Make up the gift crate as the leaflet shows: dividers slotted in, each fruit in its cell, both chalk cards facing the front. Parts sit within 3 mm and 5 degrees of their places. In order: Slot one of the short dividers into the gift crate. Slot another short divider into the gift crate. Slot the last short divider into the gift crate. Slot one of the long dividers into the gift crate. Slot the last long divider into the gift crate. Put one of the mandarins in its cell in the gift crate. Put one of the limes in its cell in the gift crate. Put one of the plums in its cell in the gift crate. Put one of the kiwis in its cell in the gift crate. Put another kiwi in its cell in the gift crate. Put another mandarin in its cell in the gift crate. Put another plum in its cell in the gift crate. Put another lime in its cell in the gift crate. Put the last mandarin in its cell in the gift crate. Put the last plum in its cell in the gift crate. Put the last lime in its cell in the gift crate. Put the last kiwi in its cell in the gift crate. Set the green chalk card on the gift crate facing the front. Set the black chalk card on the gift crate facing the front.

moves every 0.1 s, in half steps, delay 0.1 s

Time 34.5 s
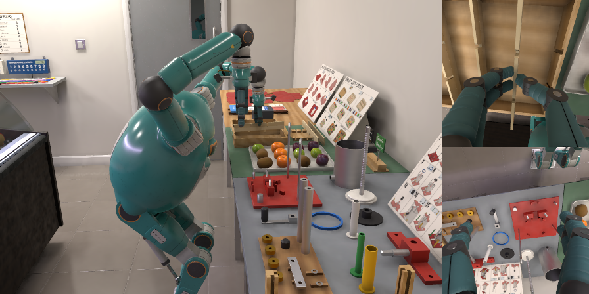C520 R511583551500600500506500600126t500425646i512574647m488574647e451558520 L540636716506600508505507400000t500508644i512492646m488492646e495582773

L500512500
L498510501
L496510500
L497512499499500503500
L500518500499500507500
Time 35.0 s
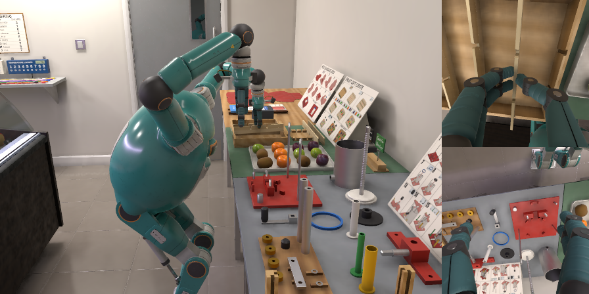C520 R511583551500600500506500600126t500425646i512574647m488574647e451558520 L540639716506599509506508401000t500508644i512492646m488492646e495582773

L501524502499500507500
L500528500501500506500
L499526498
L500524500
L498520501
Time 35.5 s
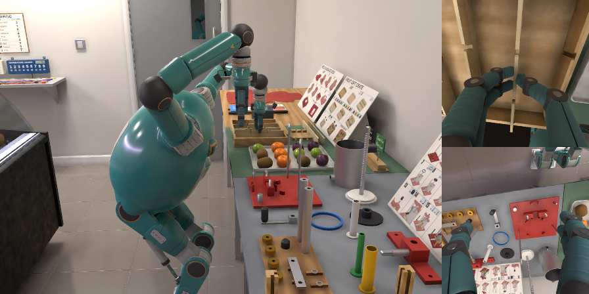C520 R511583551500600500506500600126t500425646i512574647m488574647e451558520 L540645716501600509505509401000t500508644i512492646m488492645e498583772

L498516501
hold
L500504500
L500504500498500501500
hold
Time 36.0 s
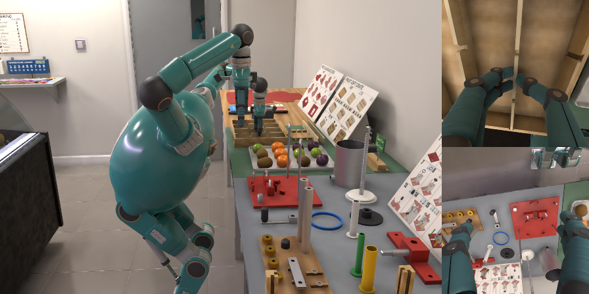C520 R511583550500600500506500600126t500425646i512574647m488574647e451558520 L540648716502600509505509401000t500508644i512492646m488492645e498583772

hold
Lt500478487i500520490m500519491
Lt500492496i500507497m500507497
Lt500501500i500499500m500499500
Lt500502500i500498500m500498500
Lt500502500i500497500m500497500
hold
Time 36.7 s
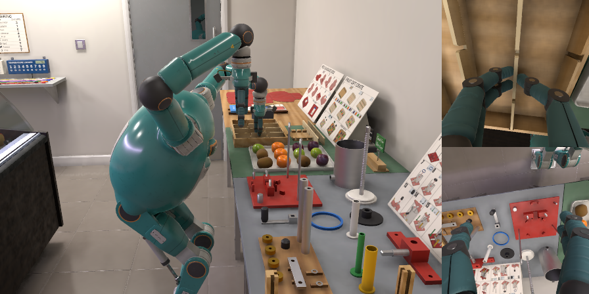C520 R511583551500600500506500600126t500425646i512574647m488574647e451558520 L540648716501600508505508400004t500510645i512490647m488490646e498583773

L500498500
L500482500m500500499
L503466501500498500500t500501500i500499500m500501500
L514462502500490500500m500500501
L529468503500482500500t500502500i500499500m500499501
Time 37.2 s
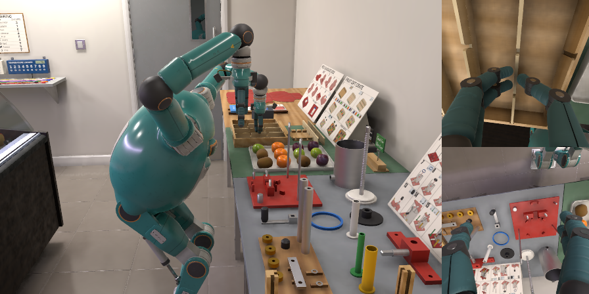C520 R511583551500600500506500600126t500425646i512574647m488574647e451558520 L541643716501600508507508401005t500511645i512488647m488489645e498583773

L543484505501472502500t500502501i500499500
L552496505500466500500m500499500e532490484
L555500506502464499500e532488484
L553500507502464499500
L553502507500462500500
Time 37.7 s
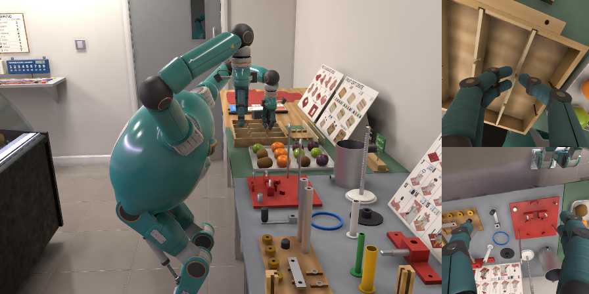C520 R511583551500600500506500600126t500425646i512574647m488574647e451558520 L553640717498600508535508407009t500513646i512487647m488488646e505580769

L555502506500462500500
L555500506500464500500
L553502507499464498500
L553500507501464497500
L553500507502464499500e531494477
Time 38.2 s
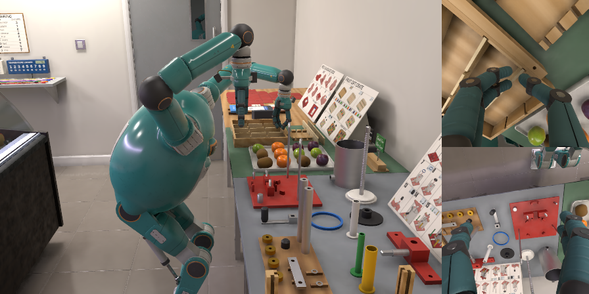C520 R511583551500600500506500600126t500425646i512574647m488574647e451558520 L568640719495600506566508425009t500513646i512487647m488488646e514580764

L555502506500462500500e530494475
L555500506499464498500
L553500507499464498500
L553500507502464499500
L555502506502464499500
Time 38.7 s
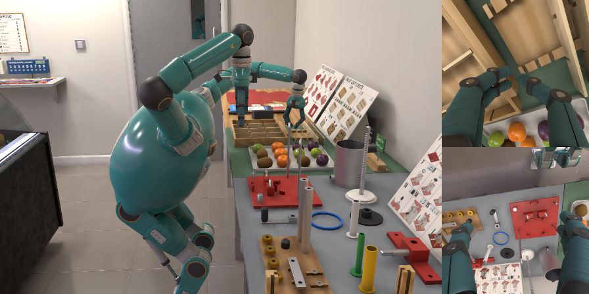C520 R511583551500600500506500600126t500425646i512574647m488574647e451558520 L583640720493600504588508452009t500513646i512487647m488488646e522580757

L555502506499464498500
L554500508499462498500
L553500507502462499500
L552500505502466499500
L548502507501468497500
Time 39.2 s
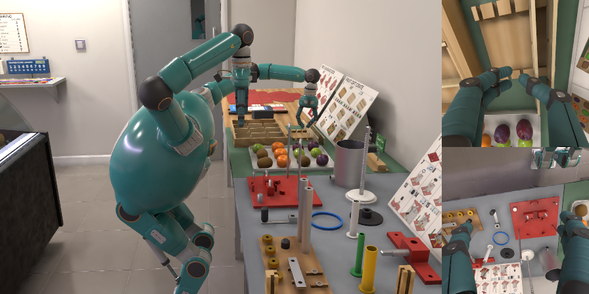C520 R511583551500600500506500600126t500425646i512574647m488574647e451558520 L598641722492600501599508486009t500513646i512487647m488488646e532581749

L539500505499474498500
L526500502500482500500
L514500502502490499500
hold
hold
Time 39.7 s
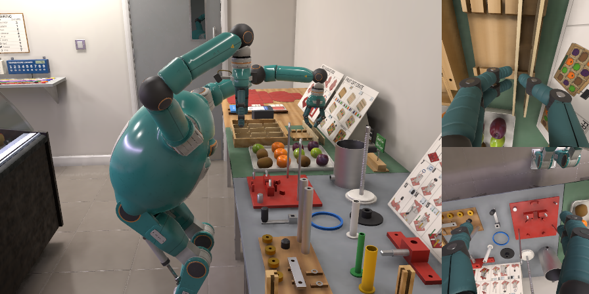C520 R511583550500600500506500600126t500425646i512574647m488574647e451558520 L605641722493600500600507504009t500513646i512487647m488488646e538583742

hold
L500516500
L498532501e499502503
L498536501e499504503
L500526500e500512504
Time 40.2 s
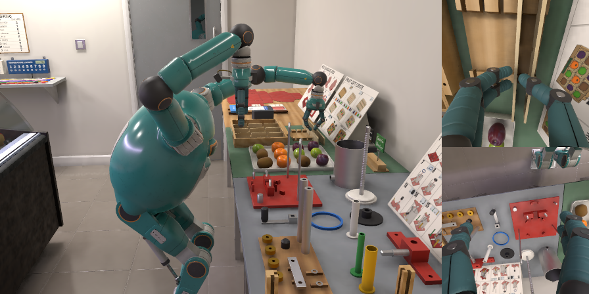C520 R511583551500600500506500600126t500425646i512574647m488574647e451558520 L605646723493600500600507504009t500513646i512487647m488488646e537584742

L500516500e501508502
L500504500
hold
hold
Lt500495500i500504500m500503500
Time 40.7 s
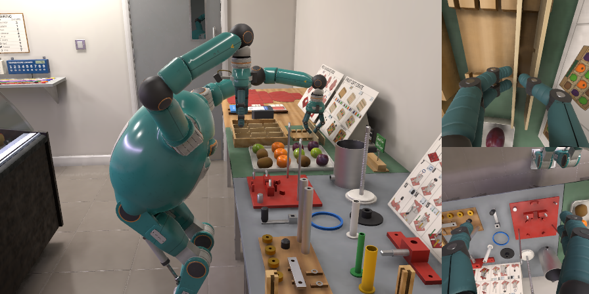C520 R511583551500600500506500600126t500425646i512574647m488574647e451558520 L605648722493600500600507504009t500513646i512487647m488488646e538585742

Li500505500m500504500
Lt500494500i500505500m500504500
Lt500497500i500505500m500505500
Lt500493497i500505498m500504498
Lt500481490i500515493m500513494
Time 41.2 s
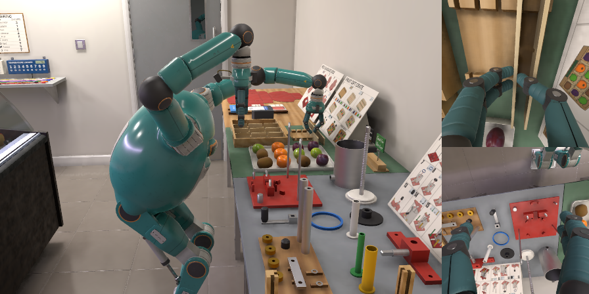C520 R511583551500600500506500600126t500425646i512574647m488574647e451558520 L605648722493600500600507504002t500510646i512491647m488491647e538585742

Lt500470480i500523487m500522488
Lt500468478i500525485m500524486
L500496500i500526485m500525486
L500478500
L500456500
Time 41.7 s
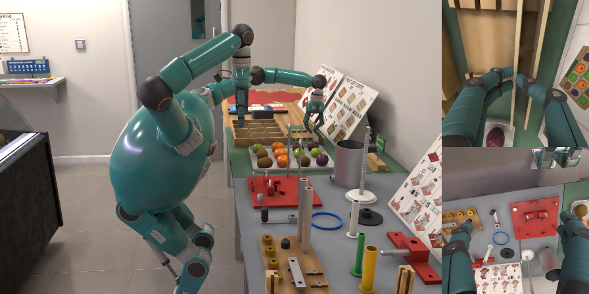C520 R511583551500600500506500600126t500425646i512574647m488574647e451558520 L605646723493600500600507504000t500507645i512492646m488492646e537584742

L489438501
L471434501
L437456503
L406488506503500501500
L392502508
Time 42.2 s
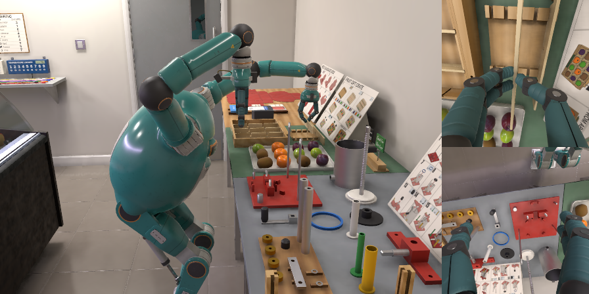C520 R511583550500600500506500600126t500425646i512574647m488574647e451558520 L595634723494600501600506504000t500507645i512492646m488492646e532579747

L389504508503498501500
L390502505504498503500
L390502505e426504549
L393504506502500504500e426508545
L400504507e432512538
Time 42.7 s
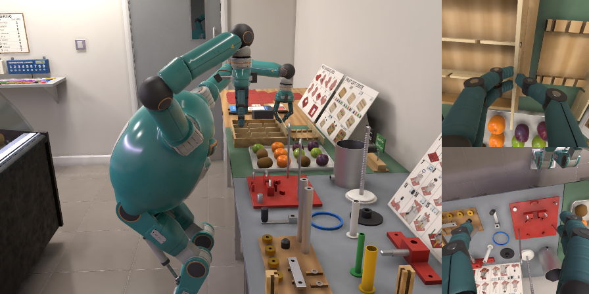C520 R511583550500600500506500600126t500425646i512574647m488574647e451558520 L565635725494600504600506505000t500507645i512492646m488492646e511579765

L420502505501500502500
L445502502501500502500
L471502501
hold
hold
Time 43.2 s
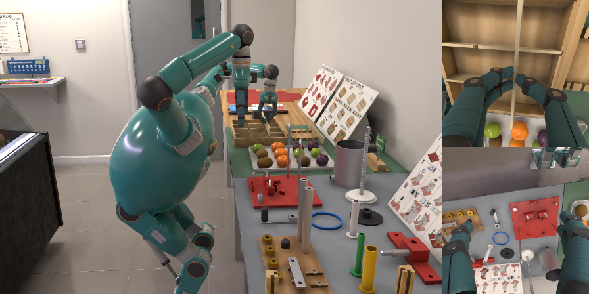C520 R511583551500600500506500600126t500425646i512574647m488574647e451558520 L550635727493600505600506505000t500507645i512492646m488492646e497581772

hold
L502504499502500504500
L502508499
L501510497501498502500
L500512496
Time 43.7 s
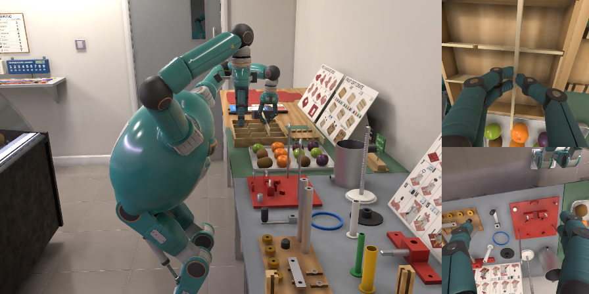C520 R511583551500600500506500600126t500425646i512574647m488574647e451558520 L550637727491599506600508505000t500507645i512492646m488492646e498581772

L500512496
L500510496
L499512498498500501500
L501516502496500500500
L501522502493500499500
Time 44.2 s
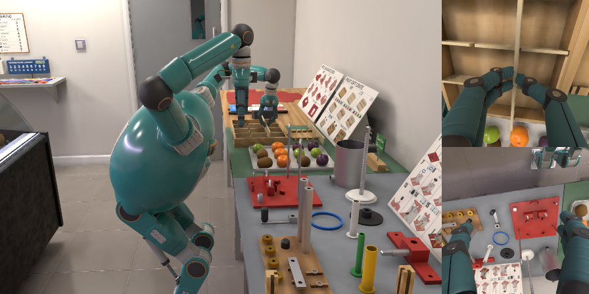C520 R511583551500600500506500600126t500425646i512574647m488574647e451558520 L550640726491599505599509506000t500507645i512492646m488492646e499581772

L499526503
L499526503497500499500
L500522500
L500520500
L500516500
